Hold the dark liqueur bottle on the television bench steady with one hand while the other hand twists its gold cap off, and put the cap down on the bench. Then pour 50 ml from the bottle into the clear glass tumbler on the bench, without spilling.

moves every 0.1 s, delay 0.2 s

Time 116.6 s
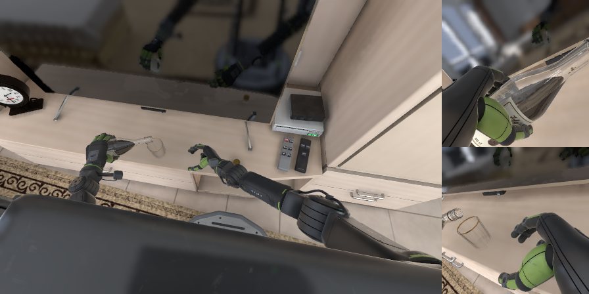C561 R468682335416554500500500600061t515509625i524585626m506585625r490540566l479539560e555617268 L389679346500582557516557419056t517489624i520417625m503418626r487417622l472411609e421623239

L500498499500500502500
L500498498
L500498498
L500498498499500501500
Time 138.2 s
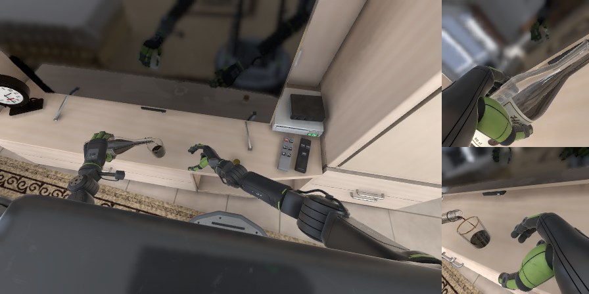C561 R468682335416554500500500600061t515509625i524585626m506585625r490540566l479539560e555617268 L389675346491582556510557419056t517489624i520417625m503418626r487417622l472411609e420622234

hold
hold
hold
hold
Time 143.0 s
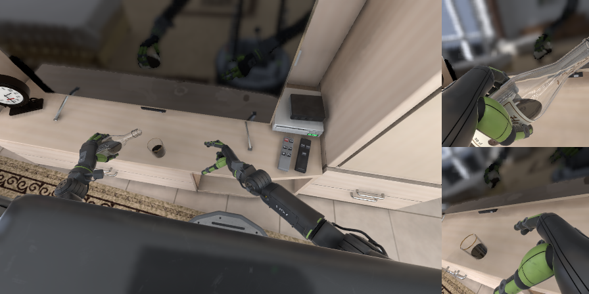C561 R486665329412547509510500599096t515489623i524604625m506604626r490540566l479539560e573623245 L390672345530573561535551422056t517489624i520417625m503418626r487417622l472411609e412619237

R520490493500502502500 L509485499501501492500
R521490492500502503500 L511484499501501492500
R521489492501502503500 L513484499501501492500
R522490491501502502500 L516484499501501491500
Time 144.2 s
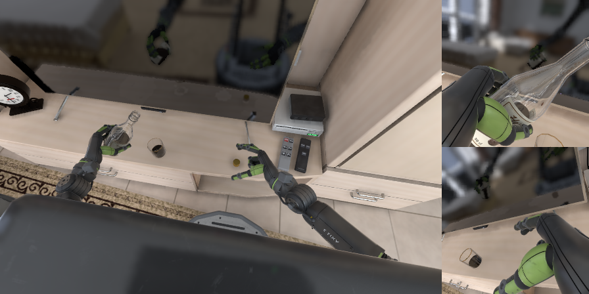C561 R515650318410538519521500598096t515489623i524604625m506604626r490540566l479539560e596614227 L411653344558553562549538421056t517489624i520417625m503418626r487417622l472411609e409615227

R525492490500502502500 L528491499500502492500
R522493492500502502500 L529492499500501492500
R520495493500501502500 L529493499501501492500
R517496494500501502500 L530494499501501492500
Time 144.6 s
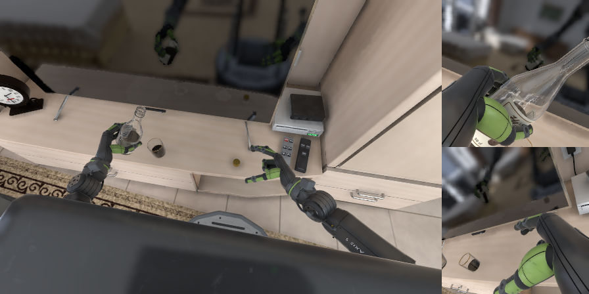C561 R525646314409536522524500597096t515489623i524604625m506604626r490540566l479539560e604608222 L423649344565545561552532421056t517489624i520417625m503418626r487417622l472411609e411615225

R515498496500501501500 L531495500500501492500
R511499496500501501500 L531496500500502492500
R508499497 L531498499500502492500e510504499
R505499498 L531500499500501492500e513504499
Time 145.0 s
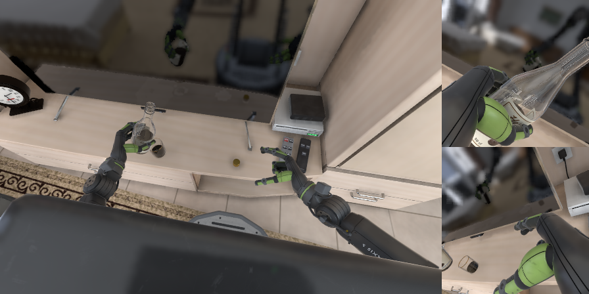C561 R531644312409534523525501597096t515489623i524604625m506604626r490540566l479539560e609603220 L436646343572536560554526420056t517489624i520417625m503418626r487417622l472411609e416618224

R503500500 L531501499500501492500e515504499
L531502500500501492500e517505500
L531504500500501492500e518506501
L531506500500501493500e519506502
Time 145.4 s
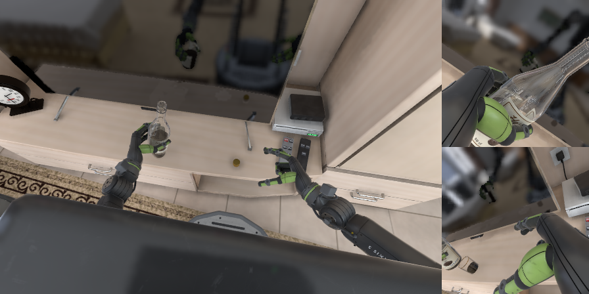C561 R532643311409534524525501597096t515489623i524604625m506604626r490540566l479539560e610602220 L450646343576527559555519419056t517489624i520417625m503418626r487417622l472411609e424620224

L530507500500502493500
L529508500500502493500
L527510501499501493500
L526512501499501493500
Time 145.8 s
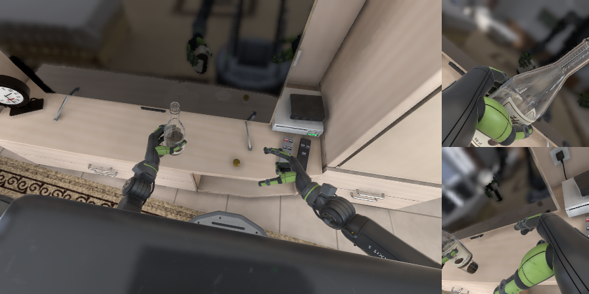C561 R532643311409534524525501597096t515489623i524604625m506604626r490540566l479539560e610602220 L463648343580518557556513418056t517489624i520417625m503418626r487417622l472411609e434623225

L523513501500501493500
L521514501500501494500e515503508
L520515501500501494500e508502509
L517516501499501495500e505502510
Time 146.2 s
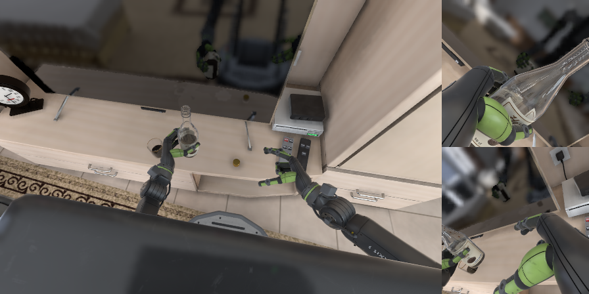C561 R532643311409534524525501597096t515489623i524604625m506604626r490540566l479539560e610602220 L473653343582509556556508417056t517489624i520417625m503418626r487417622l472411609e444624228

L514517501499501496500e504502510
L512517501500501496500e501503511
L510517501500501496500e500503511
L508516502e498502511
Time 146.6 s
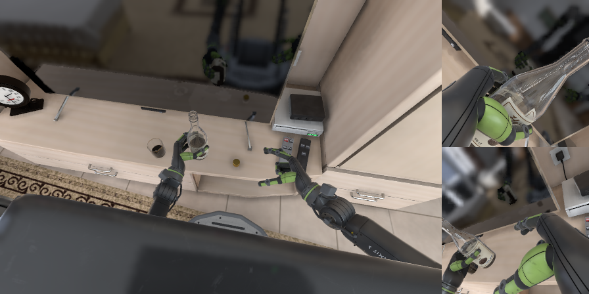C561 R532644311409534524525501597096t515489623i524604625m506604626r490540566l479539560e610602220 L480660343583503555555503417056t517489624i520417625m503418626r487417622l472411609e446626233

L506516501499501500500e497502510
L504515501e497501509
L504514501e499501508
L503512501500501500500e499501508
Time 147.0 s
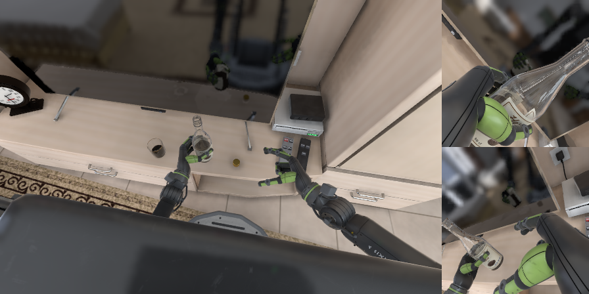C561 R532644311409534524525501597096t515489623i524604625m506604626r490540566l479539560e610602220 L483666343584502554554502416056t517489624i520417625m503418626r487417622l472411609e445626238

L502512501e498502508
L501510501
L501509501
L500508501
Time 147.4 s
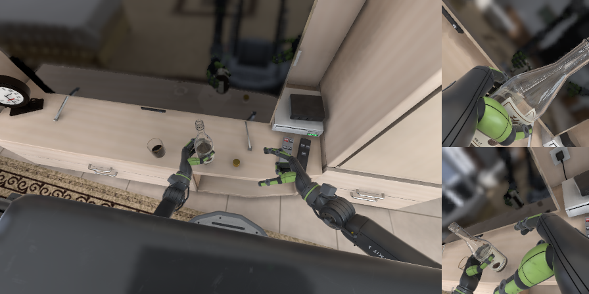C561 R532644311409534524525501597096t515489623i524604625m506604626r490540566l479539560e610602220 L484671344585501553553502415056t517489624i520417625m503418626r487417622l472411609e445627242

L500507501
L500505500
L500503501
hold
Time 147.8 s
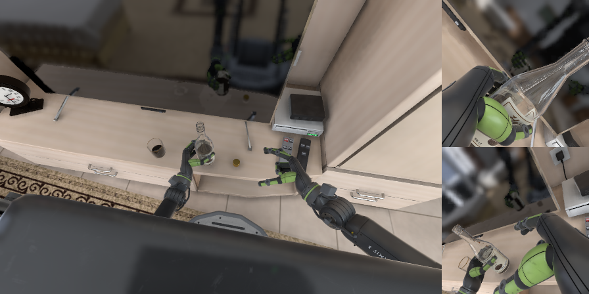C561 R532643311409534524525501597096t515489623i524604625m506604626r490540566l479539560e610602220 L484673344585501553553502415056t517489624i520417625m503418626r487417622l472411609e446627245

hold
hold
L500502500
L500504500
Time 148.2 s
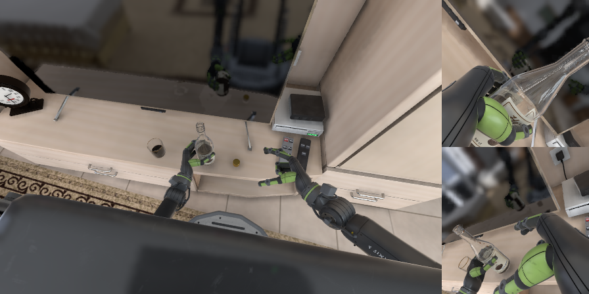C561 R532643311409534524525501597096t515489623i524604625m506604626r490540566l479539560e610602220 L484673344585501553553502415056t517489624i520417625m503418626r487417622l472411609e446627245

L500505501500500501500
L500506501
L500507500501500501500
L500507500
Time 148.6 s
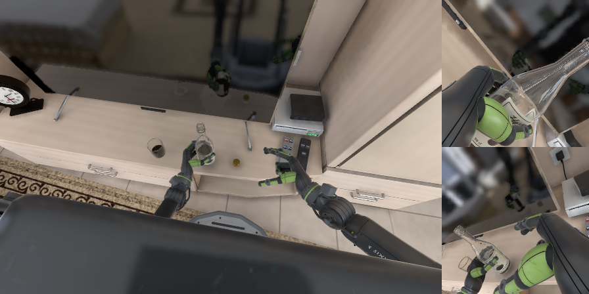C561 R532643311409534524525501597096t515489623i524604625m506604626r490540566l479539560e610602220 L484675344585502553553502415056t517489624i520417625m503418626r487417622l472411609e447627246

L499506501500500501500
L499506501
L500505500
L500505500
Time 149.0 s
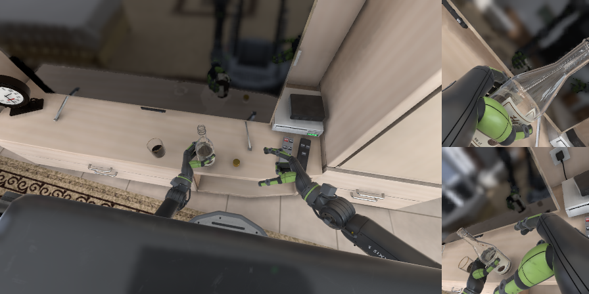C561 R532643311409534524525501597096t515489623i524604625m506604626r490540566l479539560e610602220 L484677344585502553553504415056t517489624i520417625m503418626r487417622l472411609e447627249

hold
L500503501
hold
hold
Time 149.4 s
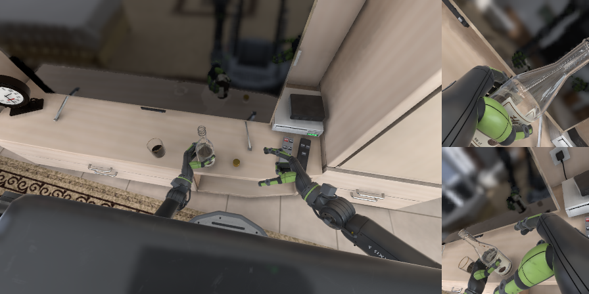C561 R532643311409534524525501597096t515489623i524604625m506604626r490540566l479539560e610602220 L484679344585503553553504415056t517489624i520417625m503418626r487417622l472411609e448627250

hold
Lt505443477m501520495r501508499l499501500
hold
L499502500
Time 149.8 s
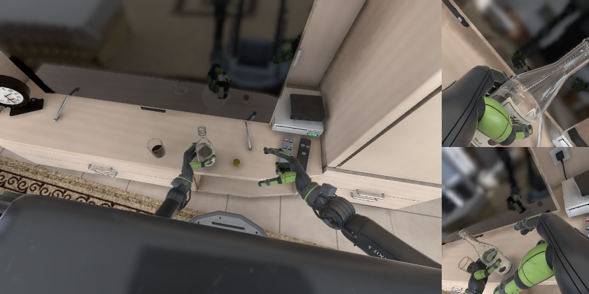C561 R532643311409534524525501597096t515489623i524604625m506604626r490540566l479539560e610602220 L484679344585503553553504415056t517489624i520417625m503418626r487417622l472412610e448627250

hold
L499502501
hold
hold
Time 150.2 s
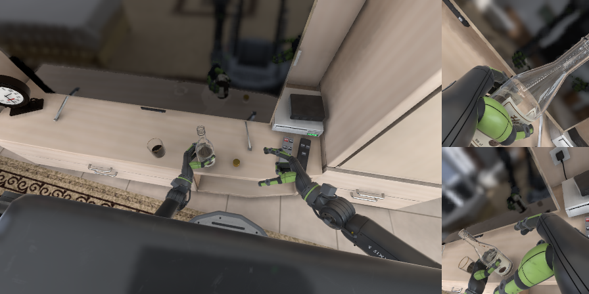C561 R532643311409534524525501597096t515489623i524604625m506604626r490540566l479539560e610602220 L484679344585503553553504415056t518489624i520417625m503418626r487418622l471413610e448627250

Lt502454486i501527495m501515497r501506499l500499500
Lt500484498i500509499m501505499r500502500
Lt500501500i500499500m500499500r500499500
Lt501503500i500497500m500497500r500497500l500498499
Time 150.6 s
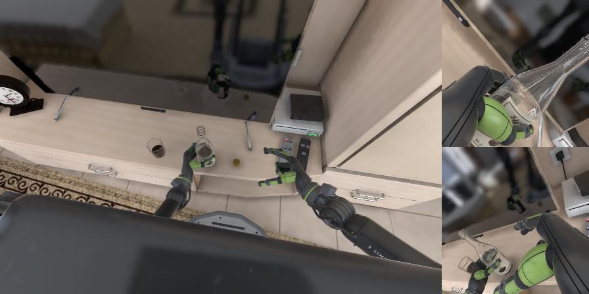C561 R532643311409534524525501597096t515489623i524604625m506604626r490540566l479539560e610602220 L484679344585503553553504415057t518489624i520417625m503418626r487418622l471412610e448627251

L500502500t501504500i500495500m500495500r500495500l500496499
L500503500500500500500t500515499i500483500m500484500r500484500l500488495
Lt499525497i501480499m501478500r501479500l500487494
Lt498519497l501491496
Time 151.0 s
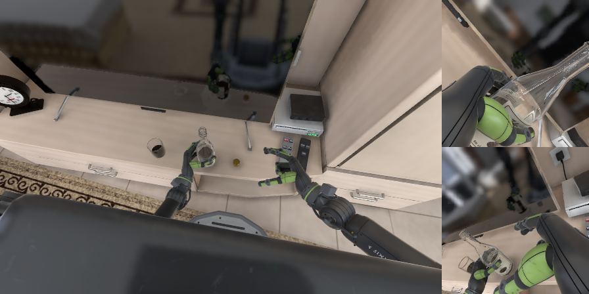C561 R532643311409534524525501597096t515489623i524604625m506604626r490540566l479539560e610602220 L484679344585502553553504415072t518497624i520409626m503411626r486410622l471409609e448627251

Lt498507499r501491499l500492496
Lt499498501
Lt499497501r500499500
hold
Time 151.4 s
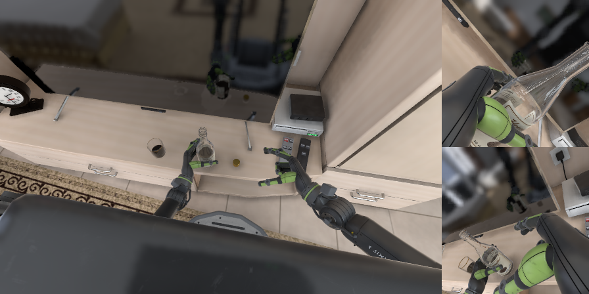C561 R532643311409534524525501597096t515489623i524604625m506604626r490540566l479539560e610602220 L484679344585502553553504415096t516514622i521394624m504394626r488393621l472397603e448627251

hold
hold
L498503499
L496503498
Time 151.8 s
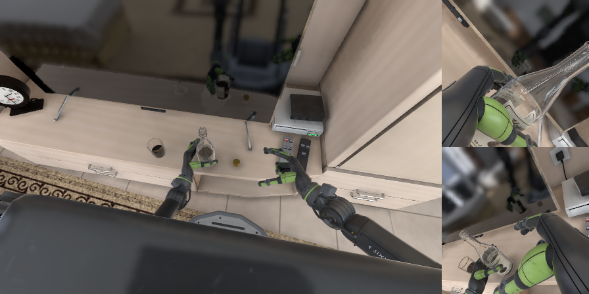C561 R532643311409534524525501597096t515489623i524604625m506604626r490540566l479539560e610602220 L484679344585502553553504415096t515513623i521394624m504394626r488393622l472396602e448627251

L493502496
L490501495
L486501493
L484501491e495500485
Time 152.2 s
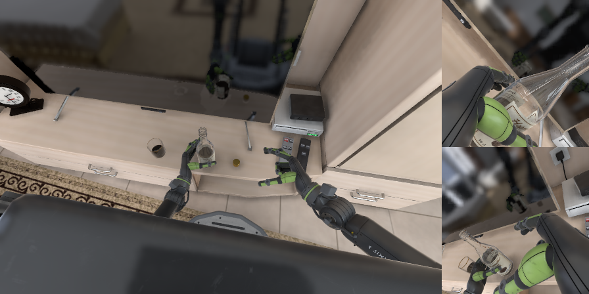C561 R532643311409534524525501597096t515489623i524604625m506604626r490540566l479539560e610602220 L481679342585502553553504415096t515513623i521394624m504394626r488393622l472396602e446627249

L482500489e498500482
L482498489e498499481
L483496489e496498481
L484495489e494498481
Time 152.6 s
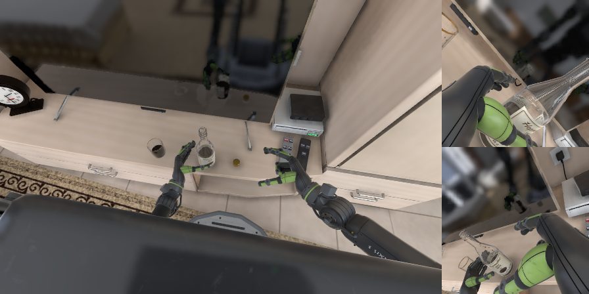C561 R532643311409534524525501597096t515489623i524604625m506604626r490540566l479539560e610602220 L474678338585503553553504415096t515513623i521394624m504394626r488393622l472396602e445627243

L485493489
L485491490
L487489490
L488488490
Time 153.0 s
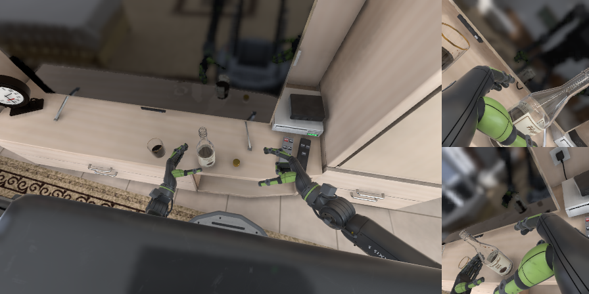C561 R532643311409534524525501597096t515489623i524604625m506604626r490540566l479539560e610602220 L467674333585503553553504415096t515513623i521394624m504394626r487393622l472396602e441626235

L490486490
L490484490
L491481490
L492479490
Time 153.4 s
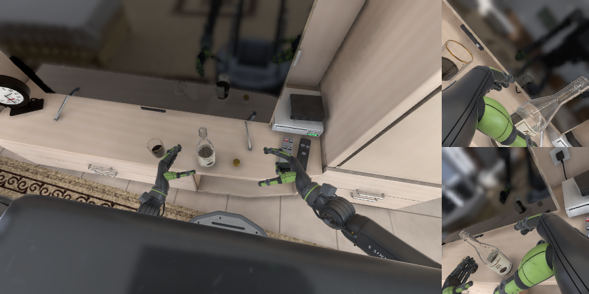C561 R532643311409534524525501597096t515489623i524604625m506604626r490540566l479539560e610602220 L463667328585503553553504415096t515513623i521394624m504394626r488393622l472396602e438624226

L494478490
L495478490
L496481492e489490482
L497485493e490492486
